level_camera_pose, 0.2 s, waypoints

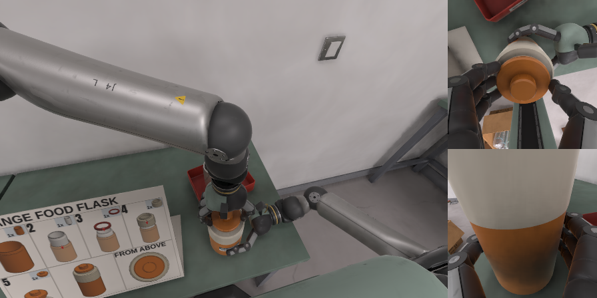R 5 594 206, -95 9 -29, -29 0 96, 94, tips 0 -59 145, 23 52 147, 0 53 147, -23 53 147. L 4 469 204, 0 100 0, 99 0 -10, 73, tips 0 47 145, 23 -38 146, 0 -44 146, -23 -38 146. Base. Camera 657, 0 73 68, 100 0 0
R501649302405509471471500596094t500500500i500500500m500500500r500500500 L501617301500600500599500490073t500500500i500500500m500500500r500500500 B500500500

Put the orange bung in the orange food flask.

R501649302405508471471500596080t500535499i500484500m500482500r500483501 L501616301500600500599500490059t500479498i500510499m500515499r500512499 B501500499
